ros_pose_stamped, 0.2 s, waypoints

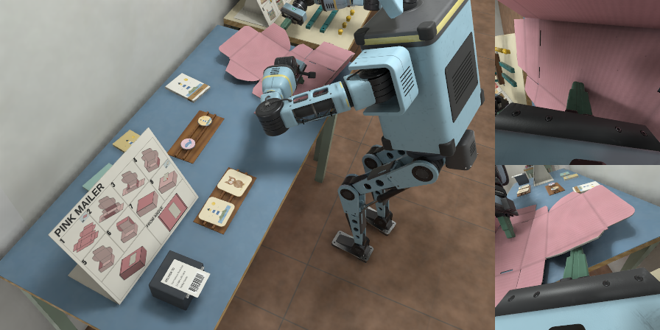R 663 -161 862, 9 90 -43, 100 -8 4, 0. L 436 30 815, 0 -64 -77, -1 77 -64, 0. Base. Camera -253 1346 2041, 38 -52 -77, -81 -59 0
right_pose: {position: {x: 0.6634, y: -0.1608, z: 0.8622}, orientation: {x: -0.614, y: -0.579, z: -0.404, w: 0.352}}
right_gripper: {position: 0.0000}
left_pose: {position: {x: 0.4355, y: 0.0304, z: 0.8153}, orientation: {x: 0.003, y: -0.940, z: 0.340, w: 0.003}}
left_gripper: {position: 0.0000}
base: {forward: 0.0000, left: 0.0000, turn_left: 0.000}

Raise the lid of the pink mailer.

right_pose: {position: {x: 0.6626, y: -0.1580, z: 0.8686}, orientation: {x: -0.603, y: -0.568, z: -0.416, w: 0.374}}
left_pose: {position: {x: 0.4357, y: 0.0303, z: 0.8024}, orientation: {x: 0.004, y: -0.943, z: 0.332, w: 0.005}}
base: {forward: -0.0001, left: 0.0000, turn_left: 0.000}
